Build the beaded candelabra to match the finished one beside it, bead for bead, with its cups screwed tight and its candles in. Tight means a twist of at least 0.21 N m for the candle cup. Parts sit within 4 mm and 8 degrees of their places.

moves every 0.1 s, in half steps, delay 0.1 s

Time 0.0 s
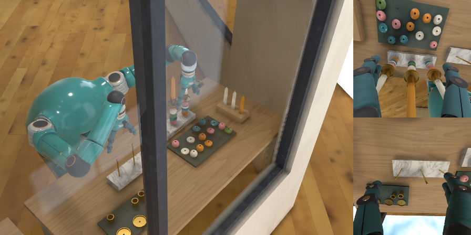C542 R442809546500600500561500579126t500425646i512574647m488574647e410785488 L517803612500600500439500421126t500575645i512426647m488426647e496778676

hold
E511497
E536489
E566480
E587474
E588474
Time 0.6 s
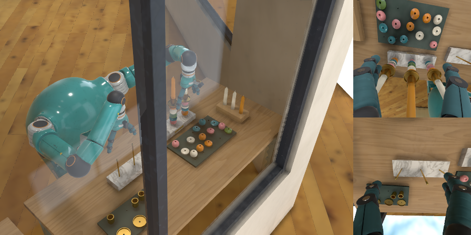C542 R442809546500600500561500579126t500425646i512574647m488574647e410785488 L517803612500600500439500421126t500575645i512426647m488426647e496778676

E566480
hold
hold
hold
hold
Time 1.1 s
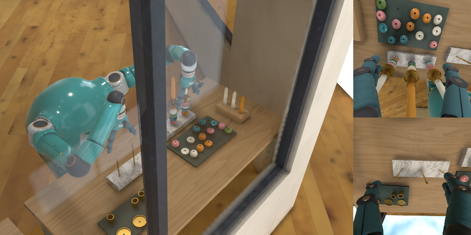C542 R442809546500600500561500579126t500425646i512574647m488574647e410785488 L517803612500600500439500421126t500575645i512426647m488426647e496778676

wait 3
R500496500 L500496500
R500484500e498484502 L500484500e498486500
R498470500e494470502 L498470500e496470502
R498458502500500498500e492458504 L498458502498500498500e496460502
R500450502e492452506 L498450502e496456500
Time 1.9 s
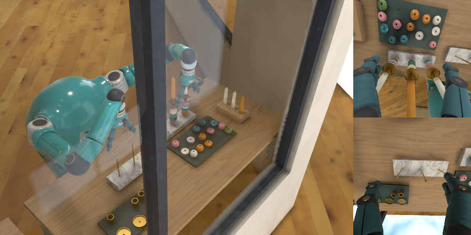C542 R442805546500600500561500579126t500425646i512574647m488574647e410781489 L517799612500600500439500421126t500575645i512426647m488426647e496775675

R500448500498500500500e492450506 L500448500e496454496
R498458500498500500500e492458506 L500456500e498460496
R498458500e492458506 L498456500e496458500
R500456500500500498500e488454505 L498454500500500498500e494454500
R500458500e486456505 L500458500e494458500
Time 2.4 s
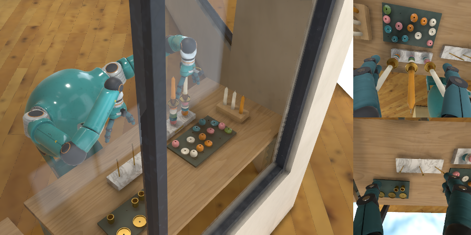C542 R442792547501600499561500579126t500425646i512574647m488574647e407768490 L516785613501600499439500421126t500575645i512426647m488426647e495763675

R498460500e486458507 L500462502e494460500
R500458502e484454509 L500458502e492458502
R500458502e482452509 L498456500e492456500
R498462500e482456509 L498460500e492460500
R498468500e482462509 L500468500e492468500
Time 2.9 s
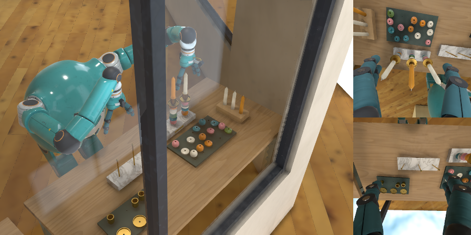C542 R442780547502600499561500579126t500425646i512574647m488574647e403755492 L516773613502600499439500421126t500575645i512426647m488426647e493751675

R500470500e481466511 L500470500e492470498
R502468500e479464515 L502468500e490466497
R502472498e475466517 L502474498e488466497
R504488496502500502500e473478516 L504492496502500502500e486472497
R504504496502500504500 L506506496502500504500
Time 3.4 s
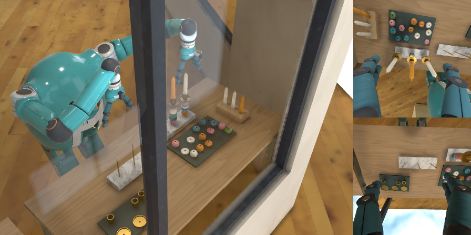C542 R442771547502600499561500579126t500425646i512574647m488574647e398745496 L516764613501600499439500421126t500575645i512426647m488426647e490741674

hold
hold
R500490502 L500490502
R498494502
hold
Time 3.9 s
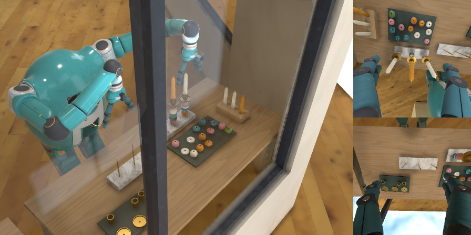C542 R442772546500600500561500579126t500425646i512574647m488574647e396745497 L517766612499600500439500421126t500575645i512426647m488426647e489740673

B500502501
B502506503
B503510505
B504515506
B506519508
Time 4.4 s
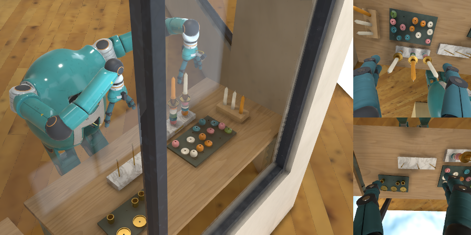C542 R444772548500600500560500580126t500425646i512574647m488574647e399745499 L518765615500600500439500421126t500575645i512426647m488426647e491740676

B507523510
B507526512
B508530513
B509532514
B510534515
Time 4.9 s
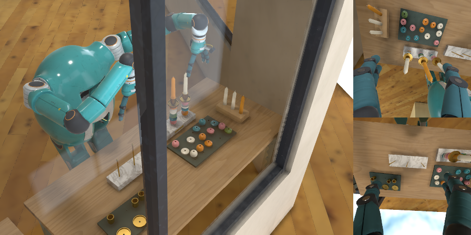C542 R458772560500600500557500582126t500425646i512574647m488574647e414745508 L529765629500600500443500418126t500575645i512426647m488426647e499740689

B510536515
B510536516
B510537516
L498498500 B510537517
B510536516
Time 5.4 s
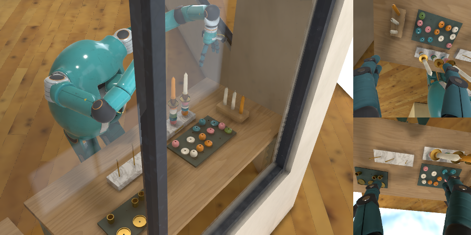C542 R477772577500600500552500585126t500425646i512574647m488574647e436744523 L544765651500600500448500415126t500575645i512426647m488426647e510740709

B510536516
B510534515
B509531514
B508529512
B507526511
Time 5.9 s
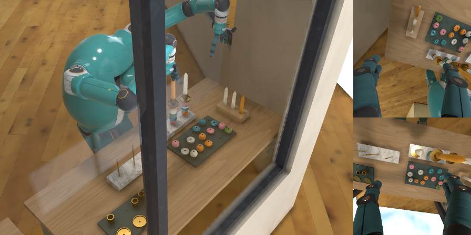C542 R495772596500600500547500588126t500425646i512574647m488574647e457744539 L557766674500600500453500412126t500575645i512426647m488426647e519740729

B506522510
B505518508
B504514506
B503510504
B502505502
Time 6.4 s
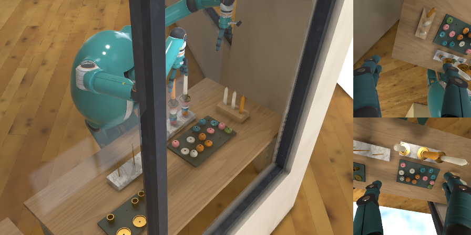C542 R504772608500600500544500590126t500425646i512574647m488574647e469744550 L564765687500600500456500410126t500575645i512426647m488426647e524740741

hold
hold
hold
hold
hold
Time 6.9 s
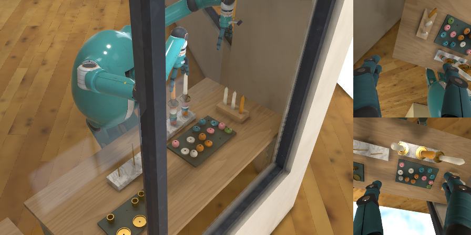C542 R505772608500600500544500590126t500425646i512574647m488574647e470744551 L564765688500600500456500410126t500575645i512426647m488426647e525740743

E495502
E477509
E449518
E416529
E387539
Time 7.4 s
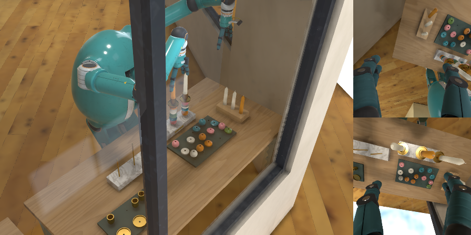C542 R505772609500600500544500590126t500425646i512574647m488574647e470744551 L565765688500600500456500410126t500575645i512426647m488426647e525740743

E364548
E350553
E346554
E352552
E367546
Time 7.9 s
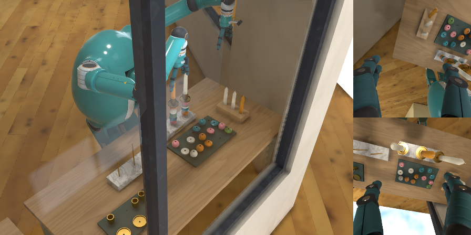C542 R505772609500600500544500590126t500425646i512574647m488574647e470744551 L565765688500600500456500410126t500575645i512426647m488426647e525740743

E390538
E420528
hold
hold
hold
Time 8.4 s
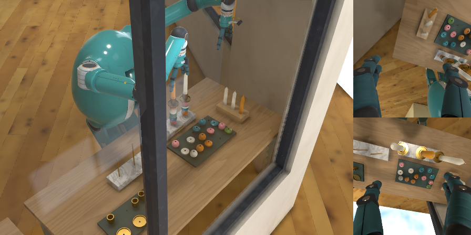C542 R505772609500600500544500590126t500425646i512574647m488574647e470744551 L565765688500600500456500410126t500575645i512426647m488426647e525740743

hold
hold
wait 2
B501499500
B508498500
B518497500
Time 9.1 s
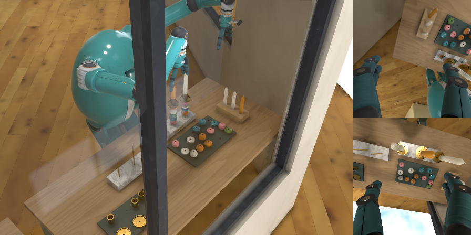C542 R505772608500600500544500590126t500425646i512574647m488574647e470744551 L565765688500600500456500410126t500575645i512426647m488426647e525740742

B521497500
B513498500
hold
hold
hold
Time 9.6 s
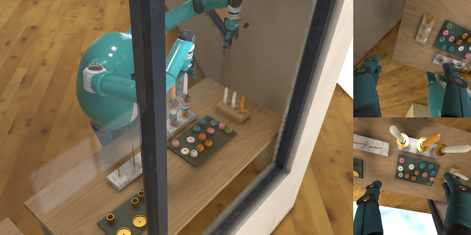C542 R512772604500600500544500590126t500425646i512574647m488574647e476745546 L571765684500600500456500410126t500575645i512426647m488426647e531740738

hold
hold
hold
hold
hold
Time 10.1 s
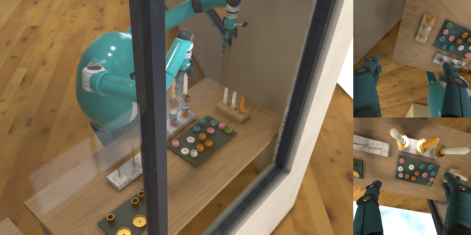C542 R511772604500600500544500590126t500425646i512574647m488574647e476745547 L570765684500600500456500410126t500575645i512426647m488426647e531740738

hold
R506506500t500502500i500498500m500498500
R513514504499498497500t500511500i500489500m500489500e497490501
R522524510498498493500t500512500i500488500m500488500e496478501
R532532513497498491500t500511500i500489500m500489500e496474505
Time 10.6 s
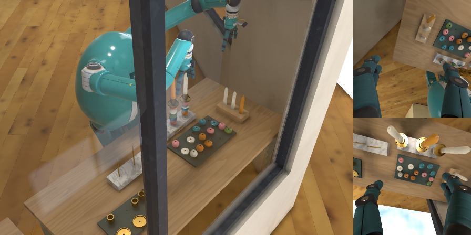C542 R513774605501600499543500590119t500431646i512567647m488567647e476744547 L570765684500600500456500410126t500575645i512426647m488426647e531740738

R544546515497496491500t500508499i500490499m500490499e501478511 L500500500
R552550515496496488500t500506500i500489500m500489500
R552556515496496488500t500505500i500489500m500489500e517514518
R551556517496494488500t500506500i500488500m500488500
R553552518496494486500t500507500i500489500m500489500
